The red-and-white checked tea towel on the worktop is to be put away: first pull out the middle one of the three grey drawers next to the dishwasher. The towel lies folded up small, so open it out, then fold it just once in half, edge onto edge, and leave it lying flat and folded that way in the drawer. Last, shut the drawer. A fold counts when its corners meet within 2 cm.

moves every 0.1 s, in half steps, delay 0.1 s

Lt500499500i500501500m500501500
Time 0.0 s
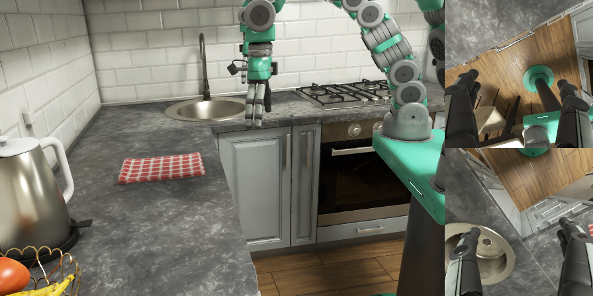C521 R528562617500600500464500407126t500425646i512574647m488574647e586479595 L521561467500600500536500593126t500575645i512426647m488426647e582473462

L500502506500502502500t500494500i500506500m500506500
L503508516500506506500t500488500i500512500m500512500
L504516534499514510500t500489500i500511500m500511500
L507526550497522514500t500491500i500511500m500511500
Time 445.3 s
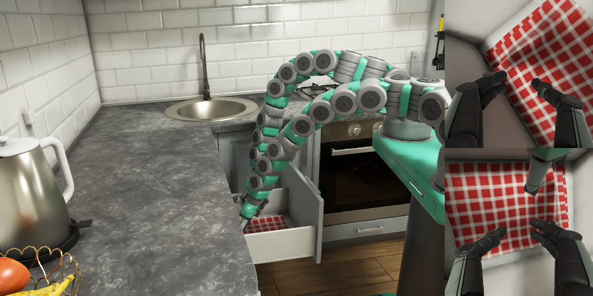C521 R524699578480594471403478494040t500471645i512528646m488528647e556573601 L504706550460592500542519589040t500529645i512472647m488472646e565590537

R539532452490496493500 L436518494511462509500e468540504
R537532452490498493500 L440524493510468507500e468544498
R537530450490498495500 L446528497508472508500e470548496
R535528452490498495500 L462528496506480506500e478542493
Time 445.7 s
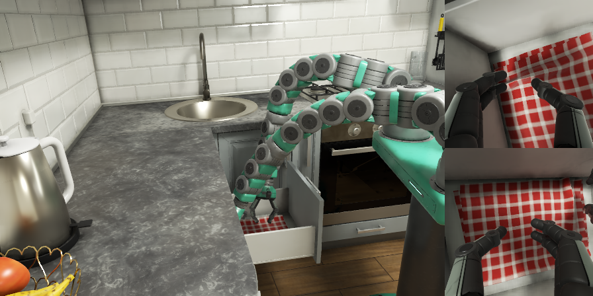C521 R533706567486592464402482494040t500471645i512528646m488528647e558580598 L489709549455589495514513598040t500529645i512472647m488472646e557597537

R531526454490498495500 L474518498504486504500e484530493
R524520465 L486510499
R517514479496500498500
R509508489
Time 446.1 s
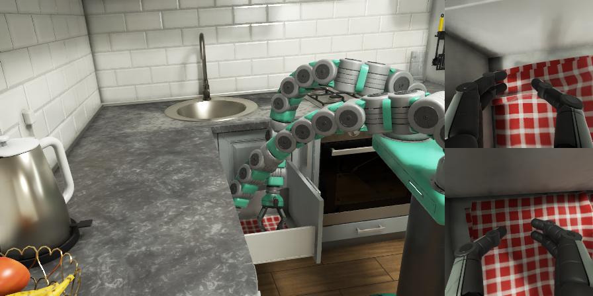C521 R540711558489590458401485494040t500471645i512528646m488528647e560587593 L483713548454588492502510599040t500529645i512472647m488472646e553604536

hold
hold
hold
R502506498 L498506500
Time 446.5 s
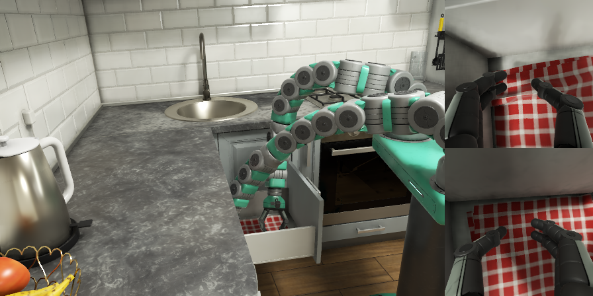C521 R541712556489589457401485494040t500471645i512528646m488528647e560588592 L483713548454588492502510599040t500529645i512472647m488472646e553604536

R506512494e494510494 L496514498e490510493
R507522490 L494524498e485520487
R509530487 L492532500502500500500e485530485
R509532485 L490532499e489534485
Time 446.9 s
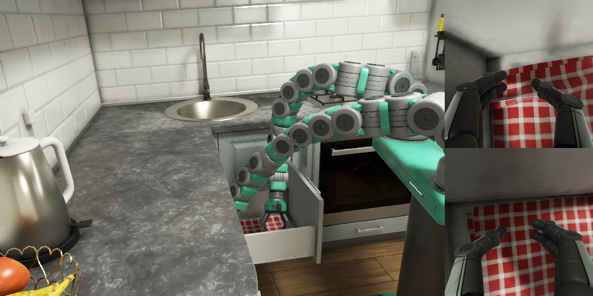C521 R542716555490589457401486494040t500471645i512528646m488528647e560590591 L482717548454588492502510599040t500529645i512472647m488472646e552607535

R511530485e497528476 L492526498e491530486
R509526489 L496520500e496522492
R506520494 L500518498e500518496
R502514496 L502514500e500514496
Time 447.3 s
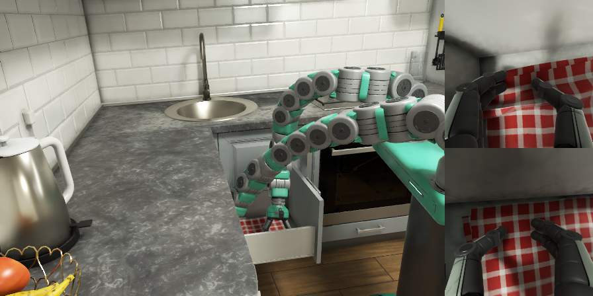C521 R544722552490589457401486494040t500471645i512528646m488528647e560596586 L481723548454588493502509600040t500529645i512472647m488472646e550613532

R500510498 L500510500e498510494
R498508500 L500506498e496506494
L500504498e496504494
Le498504494
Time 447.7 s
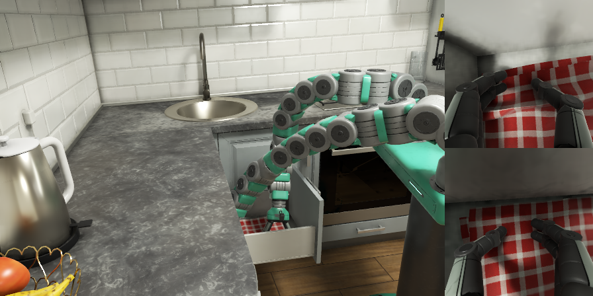C521 R544724552490589456401486494040t500471645i512528646m488528647e560599584 L481724548454588493502509600040t500529645i512472647m488472646e549615531

R500504500500500500500 L500504500t500500501
Rt500500501
Lm500500501
hold
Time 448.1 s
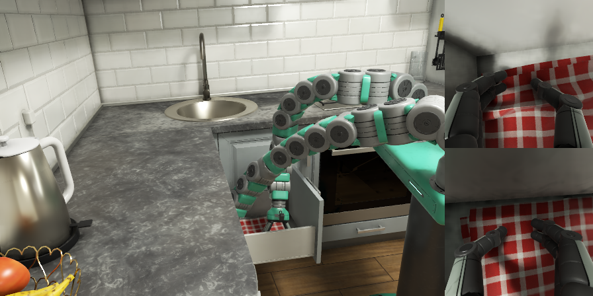C521 R545724552490589456401486494039t500472645i512528646m488528647e559599584 L481724548454588493502509600039t500528645i512472647m488472646e549615531

hold
R500502502
Lt500502500
R502504506t500498500
R504504508e501502512
R507502510t500497501e499502516 L500506498
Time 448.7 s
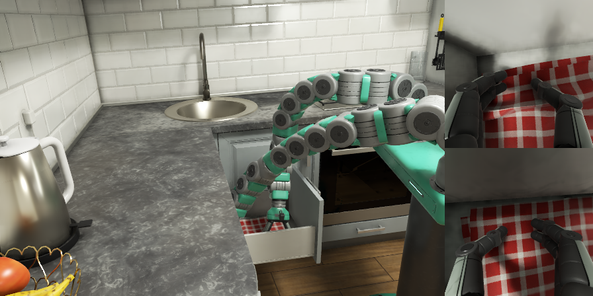C521 R545724552490589456401486494038t500473645i512528646m488528647e559599585 L481724548454588493502509600040t500529645i512472647m488472647e549615531

R509502510e503500516
R508502508t500496501
R510502507 Lt500501501
R510502505t500495501
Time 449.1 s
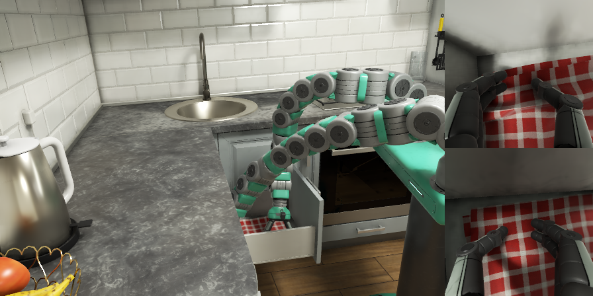C521 R546724554490589457401486494038t500473645i512528646m488528647e560598587 L481724548454588493502509600040t500529645i512472647m488472647e549615531

R508502506
R508502506t500494501
R508502506
R508502506t500494501 Lt500502500m500500499
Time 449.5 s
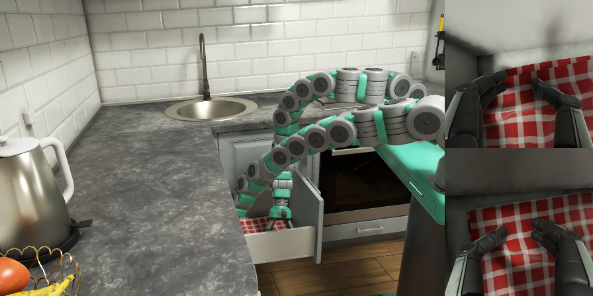C521 R548724556490589457401486494039t500472645i512528646m488528647e561598590 L481724548454588493502509600039t500529646i512472647m488472647e549615531

hold
Rt500494501
hold
Lt500502501m500500501
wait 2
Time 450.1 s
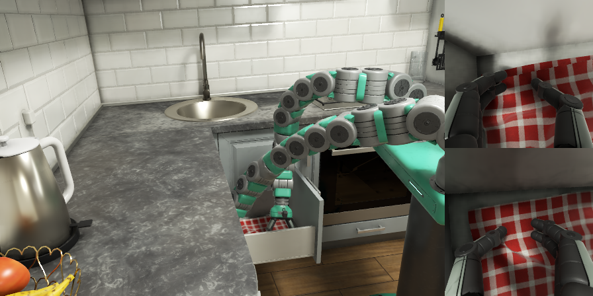C521 R548724556490590457401486494040t500471645i512528646m488528647e561598590 L481724548454588493502509600040t500529645i512472647m488472646e549615531

hold
Rt500494502
R502504500 L500504498
Lt500503501
R502506500
Rt500494501
L498502498
L496502498t500502500
L494502498
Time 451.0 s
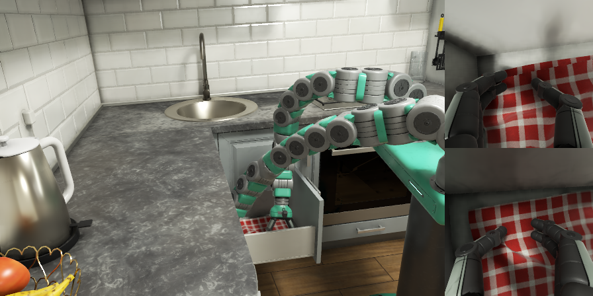C521 R549724556490589456401486494040t500471646i512528646m488528647e561598590 L481724548454588493502509600040t500530646i512472647m488472647e549615531

L494502498
L492502498
Rt500493501 L490502501
L490502501t500499500
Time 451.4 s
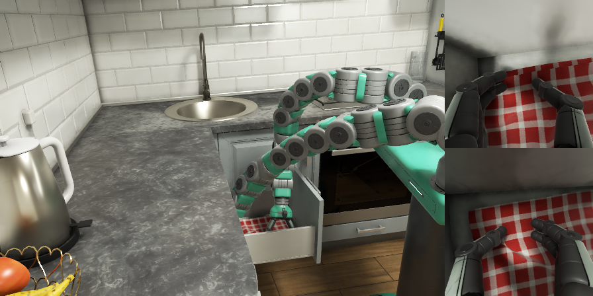C521 R549724556490589456401486494040t500471645i512528646m488528647e561598590 L480724547454589493502509600041t500531646i512472647m488472647e548616530

L490502501
hold
L496502500
hold
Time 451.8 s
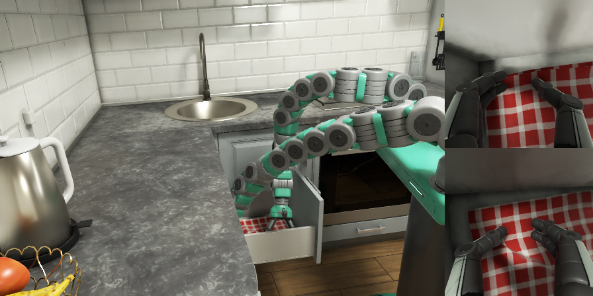C521 R548724556490589456401486494040t500471645i512528646m488528647e561598590 L478724547454589492502510600041t500530646i512472647m488472647e548617529

Lt500499500
Rt500493502
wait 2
R502502500
R502498498
R500486498 Lt500499500
R498474496
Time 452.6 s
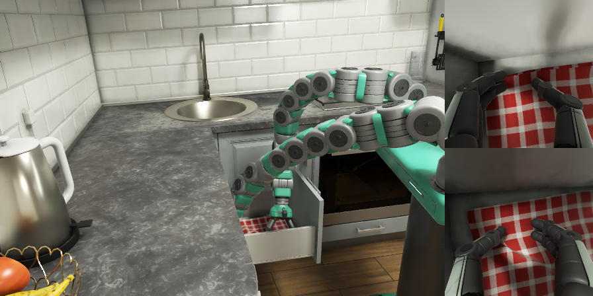C521 R549723556490590457401486494044t500467647i512528646m488528647e562597591 L478724547454588492502510600040t500529645i512472647m488472647e548617529

R494460494t500502499
R490452497t500505499
R488444495t500505499
R488444493
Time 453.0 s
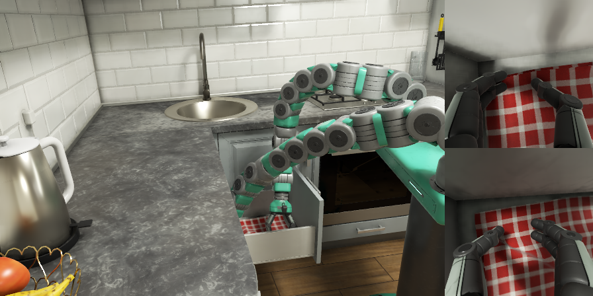C521 R547716556489590457401485494044t500467646i512528646m488528647e562591595 L478724547454588492502510600040t500529645i512472647m488472647e548617529

R492458494t500502499
R492474498
R496486498
hold
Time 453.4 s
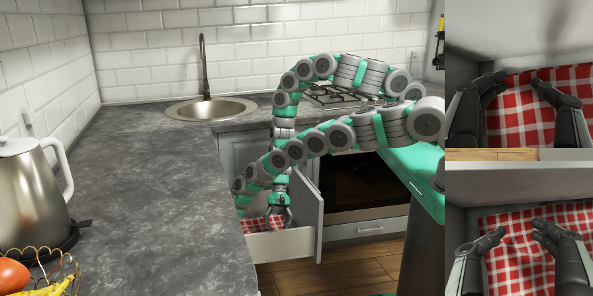C521 R545706554489590457401485494040t500471645i512528646m488528647e561582597 L478724547454588492502510600040t500529645i512472647m488472647e548617529

hold
hold
hold
R500504502502494500500t500497500i500503500m500503500 Lm500499500
R500506504502488500500t500491500i500509500m500509500
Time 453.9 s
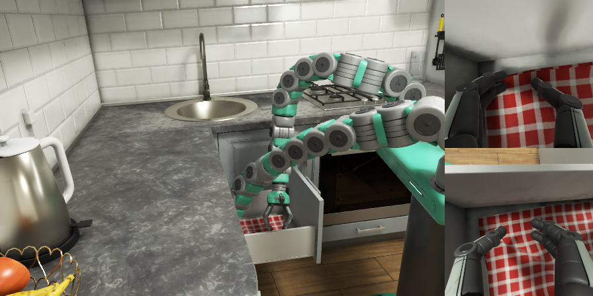C521 R545706554490589456401486494040t500471645i512528646m488528647e561582597 L478724547454588492502510600040t500529645i512472647m488472647e548617529

R502508508504480500500t500486500i500514500m500514500
R503512512504474500500t500483500i500517500m500517500
R501514512506470500500
R501514512506466500500
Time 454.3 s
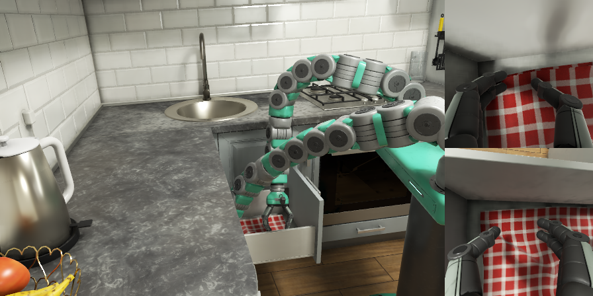C521 R546708556497591458404486477072t500455645i512543647m488543647e554583593 L478724547454588493502509600040t500529645i512472647m488472646e548617529

R503514512506466500500
R505514512506466500500
R505516512506466500500
R505516512506466500500
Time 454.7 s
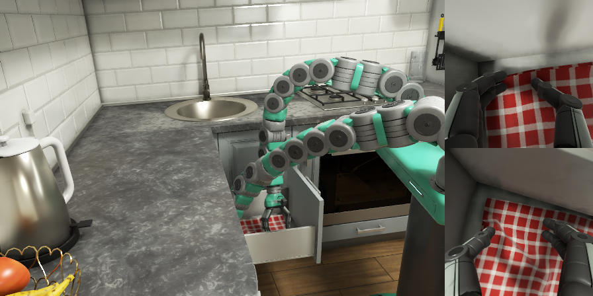C521 R546711558506592462411488456080t500451645i512547646m488547647e550584589 L478724547454588493502509600040t500529645i512472647m488472646e548617529

R503514512506466500500
R501514514506466500500 Lt500501500
R503514512506466500500
R505514512506466502500
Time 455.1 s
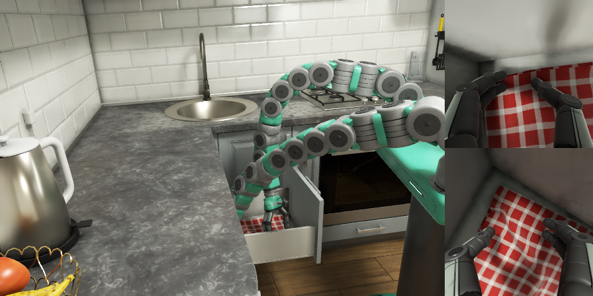C521 R547714561515594469425490434080t500451645i512548646m488547647e546586585 L478724547454588493502509600040t500529645i512472647m488472646e548617529

R503514514506466502500
R503516512508466500500
R503516510508468500500
R503514510506472500500
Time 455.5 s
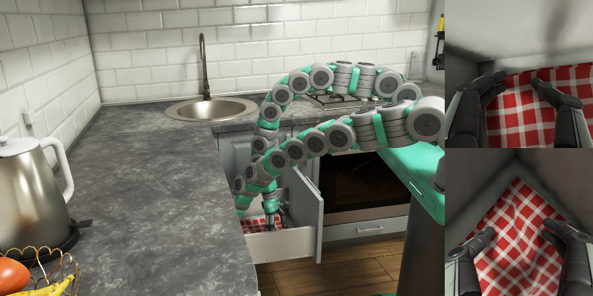C521 R548718564523595479447494415080t500451645i512548646m488547647e543589578 L478724547454588492502510600040t500529645i512472647m488472646e548617529

R502514508504478500500 Lm500499501
R504516504502486500500
R504516502
R502514500
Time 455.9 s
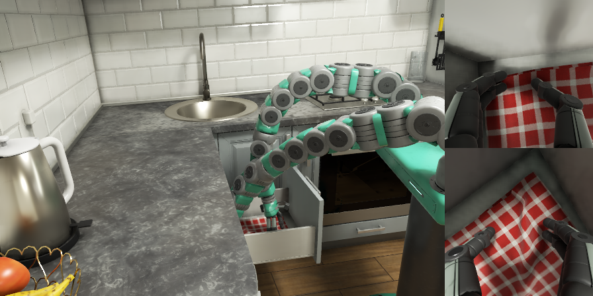C521 R549720566525596485459496409080t500451645i512548646m488547647e542592576 L478724547454588492502510600040t500529645i512472647m488472647e548617529

R500514500 Lt500500501
R500512500
R498510500
R498506500
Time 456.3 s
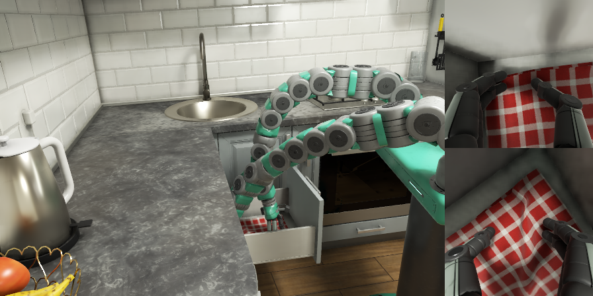C521 R549724566525596485459497409080t500451645i512548646m488547647e542595576 L478724547454588493502510600040t500529646i512472647m488472647e548617529

hold
R500502500 Lt500501500
Rm500501500
hold
Rt500498500i500502500m500503500
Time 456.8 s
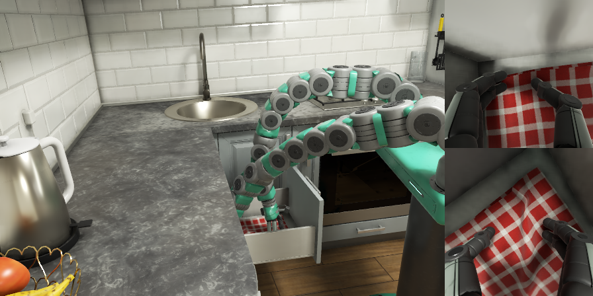C521 R549724566525596485459496409080t500450645i512548646m488548646e542595577 L478724547454588493502509600040t500529646i512472647m488472647e548617529

Rt500495500i500506500m500507500 Lt500501500
R500502500t500495500m500508500
Rm500508500
hold
Lt500501500
Rt500499500
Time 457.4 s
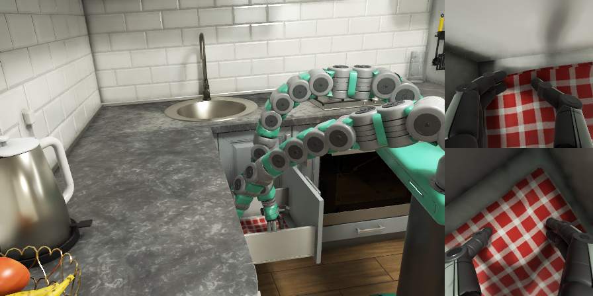C521 R549724566525596485459496409091t500446645i512553647m488556647e542595577 L478724547454588492502510600040t500529646i512472647m488472647e548617529

Rt500498500 Lm500499500
Rm500501500
hold
Rm500499500
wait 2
R500498500m500499500 L500498500
R500492500m500498500 L500492500
R500484500 L500484502
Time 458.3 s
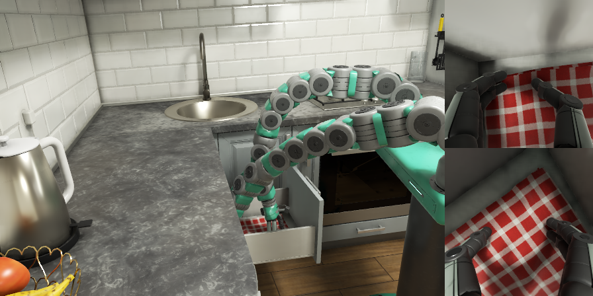C521 R549724566525596485459496409092t500445645i512553646m488555646e542595576 L478723547454588492502510600041t500530646i512472647m488472647e548616529

R500476500500504500500t500501500 L504474502t500499500
R496464500500512500500 L514462503m500501500
R494456500500520498500 L524452503
R494450500498528498500 L536442502
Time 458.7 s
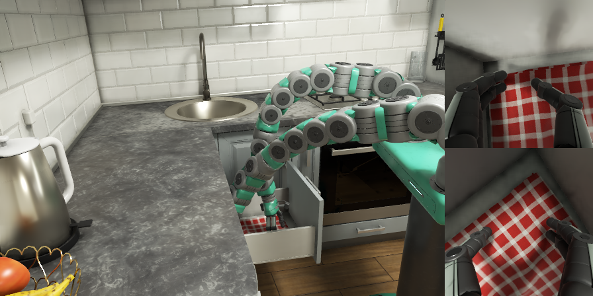C521 R548716566524596483452497412091t500445645i512553646m488554646e543587577 L481716548454588493502509600040t500529646i512472647m488472647e548606532

R490444501498532498500 L542436502
R488440501500536498500 L544432505
R490442501500536498500 L546440501
R494446500498534498500 L536450502
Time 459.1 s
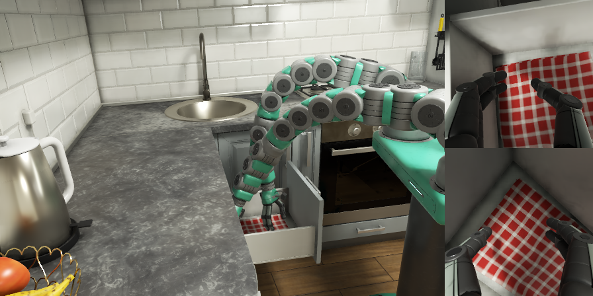C521 R546704566519595477431496428091t500445645i512553646m488554646e545575582 L490702548453588493502509600039t500529646i512472647m488472647e553588536

R490448501498532498500 L526464500
R492460500500524498500 L514478499
R496476500500514498500
R498488500500508500500 L500500500
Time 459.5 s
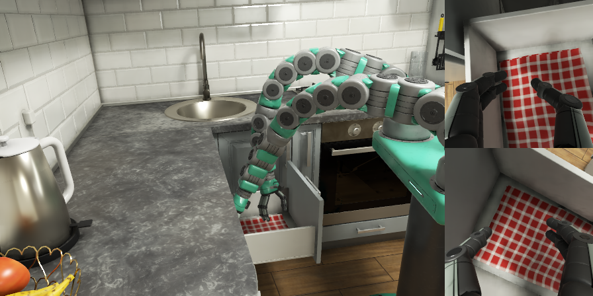C521 R545696566516595474420497440091t500445645i512553646m488554646e547568584 L494697549454588493502509600039t500529646i512472647m488472647e555582536

hold
hold
L500500498
hold
Rt500502500i500497500m500497500
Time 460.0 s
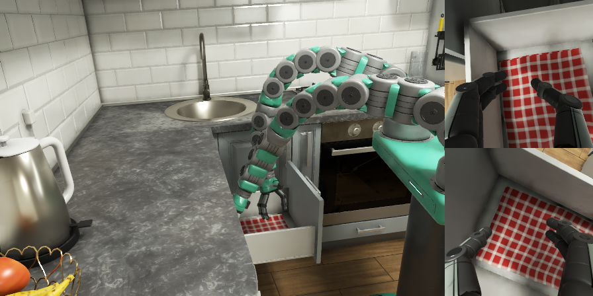C521 R544695566515595473418496442091t500445645i512553646m488554646e547567585 L494697548454588493502509600039t500529646i512472647m488472647e555582536

R500504498498502500500t500508500i500491500m500491500 L496508500
R498512494498506500500t500511500i500488500m500488500 L492516498
R495520488498512500500t500510500i500488500m500488500 L486528497
R495526484496516502500i500488500m500488500 L480538497
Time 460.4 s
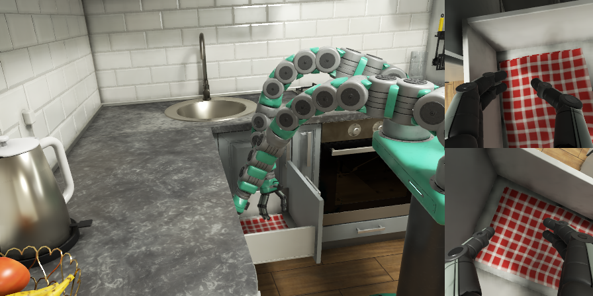C521 R544696565514595472417496444077t500452645i512546646m488546646e547568585 L493699548454588493502510600039t500529646i512472647m488472647e555584536

R495530482494518502500t500505500i500488500m500488500 L476544495
R495534482494520502500t500505500i500489500m500489500 L474544498
R495534480494522502500t500509500i500495500m500495500 L474548496
R495534480494520504500t500508500i500499500m500499500 L474548496
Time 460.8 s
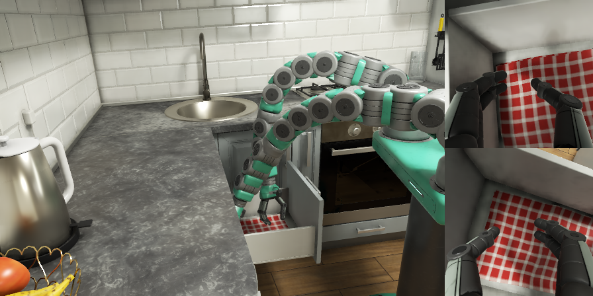C521 R543702562509594467411493456055t500460645i512532647m488532647e548575587 L488708548454589492502510600039t500529646i512472647m488472647e552594535

R493532480494520504500t500503500i500497500m500497500 L474544498
R493532480494520502500t500501500i500498500m500498500 L478546495
R493532480494520502500t500502500i500499500m500499500 L480534499
R495534480494520504500t500505499i500497499m500497499 L488530497
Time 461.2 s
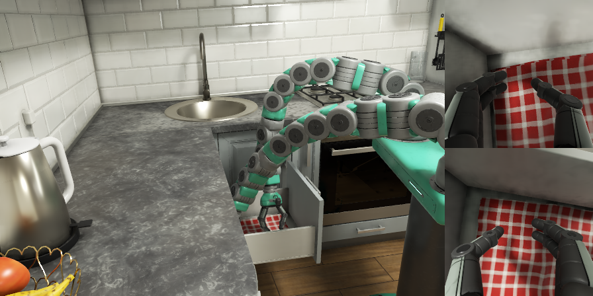C521 R541709557502592462405490470046t500466645i512528647m488529647e550583588 L483718547454589492502510600039t500529646i512472647m488472647e549606532

R495534480494520504500t500502500i500499500m500499500e514538493 L494522500
R495532480494520502500t500501500i500499500m500499500e511536487 L496514500
R495530482494518502500t500505500i500496500m500496500 L500512498
R495528486496516502500t500501500i500499500m500499500 L502510498
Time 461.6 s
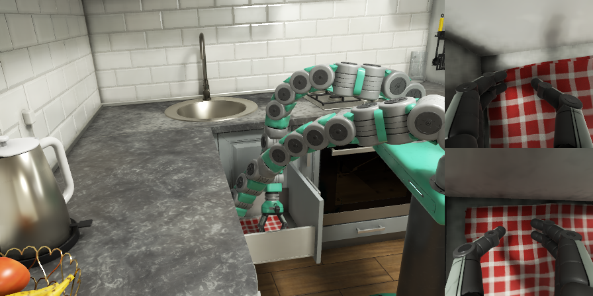C521 R540717552494590458402487487041t500469645i512527646m488528646e554593585 L481723547454588493502509600039t500529646i512472647m488472647e548614530

R499526490498512502500t500501500i500502500m500501500
R500522494498506502500 L502504500
R498516498
R496512500
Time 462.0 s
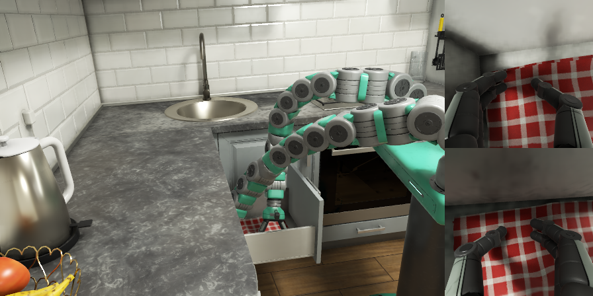C521 R540722550490589456401486494039t500471645i512527646m488527646e555597583 L481724547454588493502509600039t500529646i512472647m488472647e548614530

R498510500
R500508500
Lt500501500
Lm500499500
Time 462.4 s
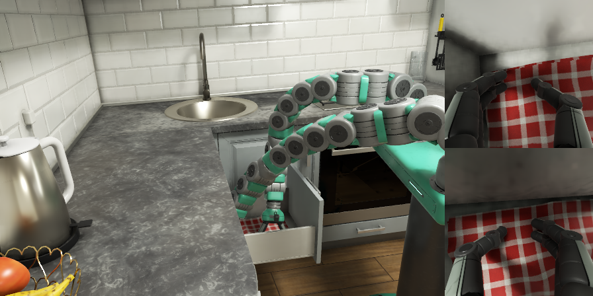C521 R539724550490589456401486494040t500471645i512528646m488528646e555599581 L481724547454588493502509600039t500529646i512472647m488472647e548614530

Rt500499501
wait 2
Rt500499501 L498502498
hold
L496502496
Rt500499501 L494502496
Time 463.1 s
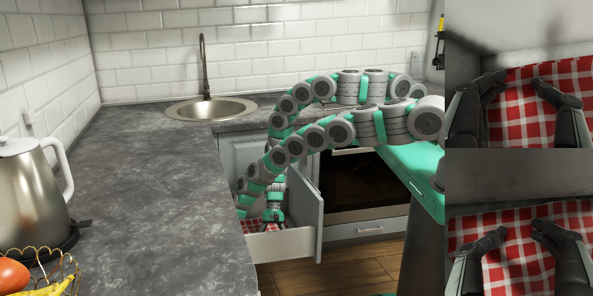C521 R539724550490589456401486494040t500471645i512528646m488528646e555599581 L481724546454588493502509600040t500529645i512472647m488472647e548614530

L494502496
L494502496
Rt500498501 L494502494
L494502494
